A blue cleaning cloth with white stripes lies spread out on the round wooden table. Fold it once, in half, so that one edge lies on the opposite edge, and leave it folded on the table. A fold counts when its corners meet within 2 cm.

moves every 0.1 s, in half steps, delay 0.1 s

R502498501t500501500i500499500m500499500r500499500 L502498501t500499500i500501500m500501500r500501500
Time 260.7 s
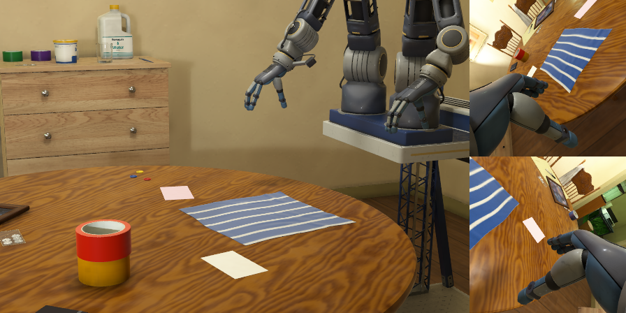C513 R521573722500600500407500464081t513490603i518589604m503590605r489590602e584467772 L600574651500600500593500536080t513510603i518411604m503411605r489410602e623465709

R498502493t500512501i500488501m500488500r500488500 L492500497t500489501i500512501m500512500r500512500
R492506481500498500500t500511501i500486501 L476506489500498500500i500514501
R486512466500496500500t500514501i500487501m500488500r500489500 L456512481500496500500t500486501i500513500m500512500r500512500
R480518454499496502500t500512500i500489500m500488500r500489500 L440514474499496502500t500488500i500511500m500512500r500512500
R474524445499496502500t500512500i500489500m500488500r500488500 L429520468499496502500t500488500i500512500m500512500r500512500
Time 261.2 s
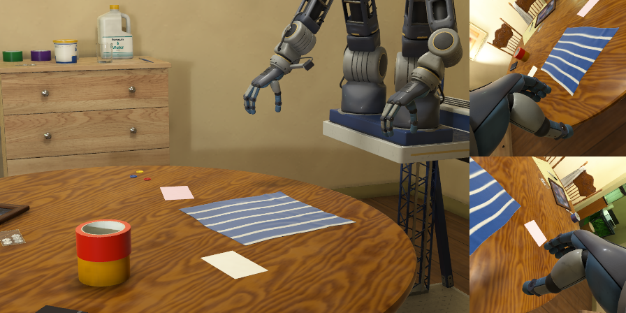C513 R518576715500600500408500462056t513505605i518572606m503575605r490575602e581470766 L592577647500600500593500538056t513495605i518428605m503426605r490425602e620467705

R472526438500494500500t500506500i500494500r500492500 L420524463499494502500t500489500i500505500m500511500r500511500
R470530437500494500500t500509499i500497499m500498499r500494500 L415526462500494500500t500496500i500505500m500505500r500505500
R470532437499494502500t500503500i500497500m500496500r500496500 L415528462500494500500t500497500m500504500r500503500
R472536435499494502500t500503500 L417530461499494502500m500501500
R472538438499494502500t501507499i500494500m500496500 L417534461499492502500t500490498i500506499m500504499
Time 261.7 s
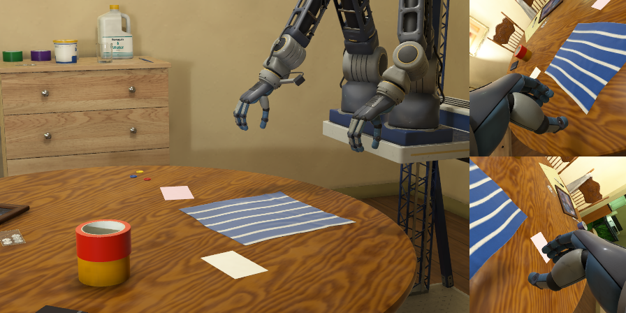C513 R510585697500600500410500457037t513515604i518564605m503565605r490565602e571480753 L569585636500600500590500543037t513486605i518436605m503436605r490435602e609474693

R472542441499494502500t501518496i500488498m500494499 L418536462499492502500t500496500i500503500m500502500r500501500
R474544442499494502500t500499500i500501500m500499500 L417538464499494502500t500501500i500499500m499500500
R474548445499494502500i500504500m500501500 L421544465497494500500m500499500
R476552449499494502500 L423548466497494500500t500503500i500498500m500499500
R478558453500492500500 L427554467499494502500
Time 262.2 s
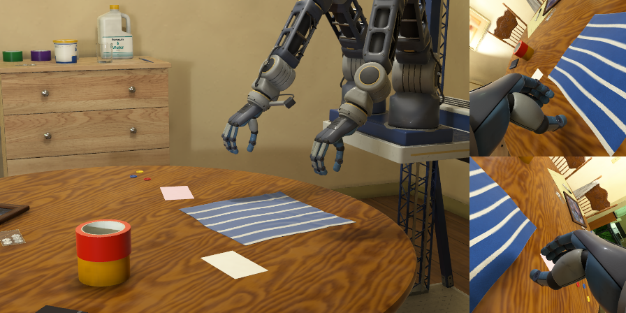C513 R503598682499600500412499452033t513517604i518562605m503563605r490564602e563495741 L547597626500600500588501548035t513484604i518437605m503437605r490436602e596487681

R481562460500494500500 L433560469499494502500
R486562469499494502500 L444564474499494502500
R491560478497494500500 L459564481
R494548488497496500500 L475556490499496502500
R497536498499498502500 L489542494
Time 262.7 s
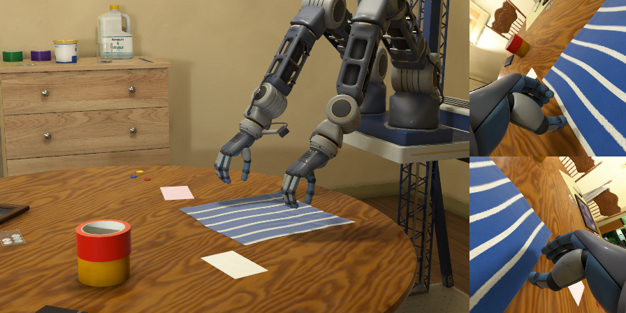C513 R499615674499600499415499448035t513515604i518563605m503563605r490564602e560510731 L533614620499600500585501552035t513485604i518437605m503437605r490436602e585503672

R501520498 L497524498
hold
hold
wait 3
R503496502 L502496504
hold
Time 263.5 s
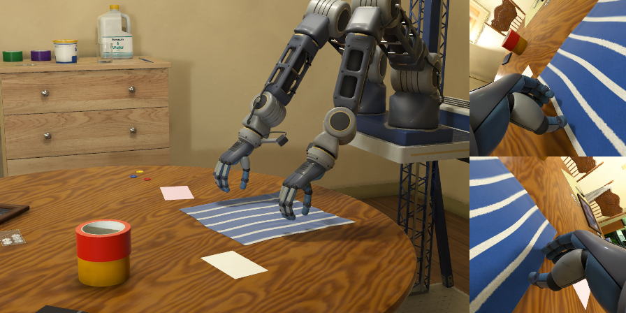C513 R499617674499600499415498447035t513515604i518563605m503563605r490564602e562513728 L533617619499600499585502553035t513485604i518437605m503437605r490436602e583505672

R503496502
hold
hold
R498512503 L501510498
R496526502 L501524496
R497532500 L501532496
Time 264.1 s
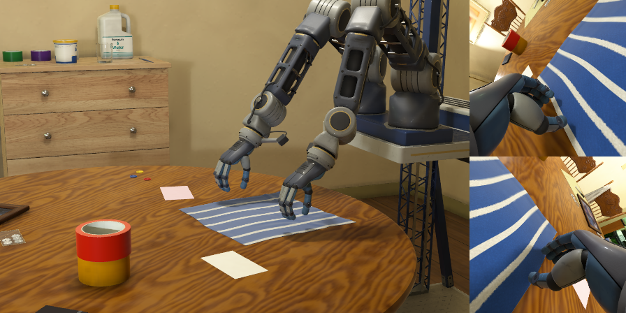C513 R499619674499600499415498447035t513515604i518563605m503563605r490564602e563515726 L533619619499600499585502553035t513485604i518437605m503437605r490436602e582508671

R500530500 L501530498
R502526501 L502524501
R502518501 L502518501
R499508502
R500508503 L500506503
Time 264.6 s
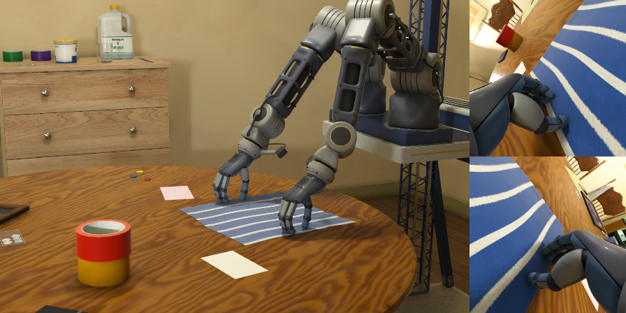C513 R498625674499600499415498447036t513515604i518563605m503563605r490564602e566520723 L533625618498600499585502553036t513485604i518437605m503437605r490436602e579512670

Rt500501500
Lm500499500
Rt500505500i500496500m500496500r500495500 Lt500495500i500505500m500504500r500505500
hold
Ri500496500m500496500r500495500 Li500505500m500504500r500505500
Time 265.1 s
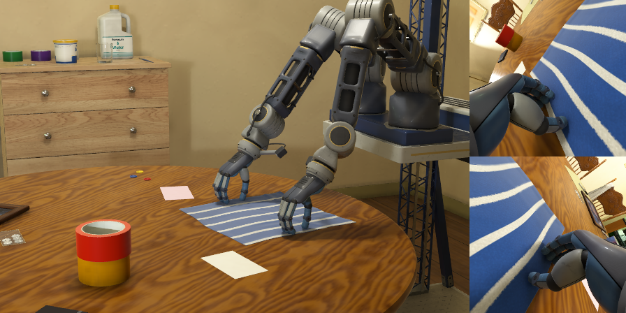C513 R498625674499600499415499447032t513516604i518560605m503561605r490561602e566520723 L533625619499600499585501553032t512485604i518440605m503440605r490440602e579512670

Ri500496500m500496500r500495500 Li500505500m500504500r500505500
Rt500499500i500496500m500496500r500495500 Li500505500m500504500r500505500
Ri500496500m500496500r500494500 Lt500495500i500505500m500504500r500505500
Ri500496500m500496500r500494500 Lt501500500i500505500m500504500r500505500
Ri500496500m500496500r500494500 Li500505500m500504500r500505500
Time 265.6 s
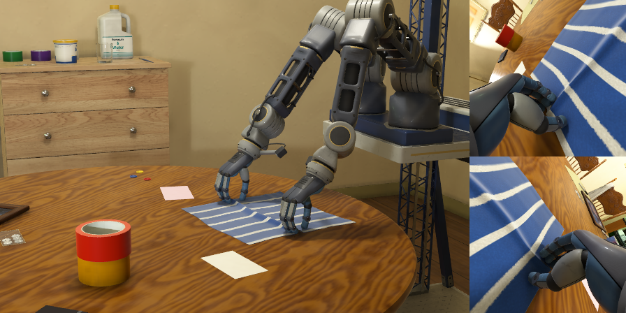C513 R498625674499600499415498447028t513515604i518555605m503555605r490553602e566520723 L533625619499600499585501553025t512484604i518446605m503446605r490447602e579512670

Ri500496500m500496500r500494500 Li500506500m500504500r500505500
Ri500496500m500496500r500494500 Li500506500m500504500r500506500
Ri500496500m500496500r500494500 Lt500499500i500506499m500504500r500506500
Ri500495500m500496500r500494500 Li500507499m500504500r500506500
Ri500495500m500496500r500494500 Lm500504500r500506500
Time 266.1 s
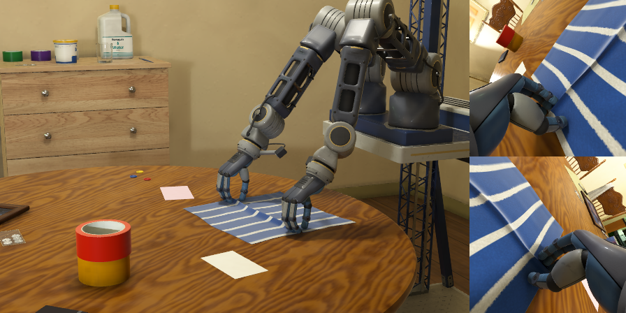C513 R498625674499600499415498447022t513514604i518549605m504549605r489544603e566521723 L533625618498600499585502553019t512485604i518454605m503452605r489455603e579512670

Ri500495500m500496500r500494499 Li500505500m500504500r500506500
Ri500495500m500496500 Li500504499m500504500
Ri500495500m500496500 Li500505499m500504500
R503508502i500495499m500496500 Lm500504501
Ri500494498m500496500 Lm500504500
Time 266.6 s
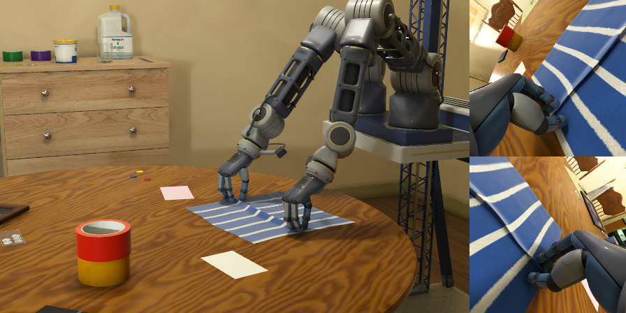C513 R498625674499600499415498447016t513514604i518542605m504543605r489538602e566521722 L533625619499600499585502553012t512484604i518461605m503458605r489461603e579512670

Rm500496500 Lt501495500i500499500m500501500
Rm500496501 Lt501488499i499503499m500501499
Rt500510499i499500500m500500499 Lt502481497i499506497m500502499
Rt501517498i499497499m500499499 Lt502477495i499508496m500505498
Rt501522495i499494497m500499498
